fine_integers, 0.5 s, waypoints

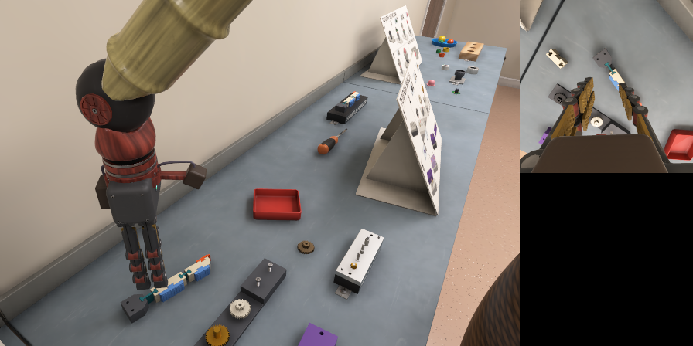R 702 15 108, 1 0 -100, 37 -93 1, 44. Camera 456 343 537, 19 -81 -56, -97 -24 2
70208,1477,10839,30807,5931,71,4399

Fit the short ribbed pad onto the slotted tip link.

70958,2608,11445,30894,5393,44,7510
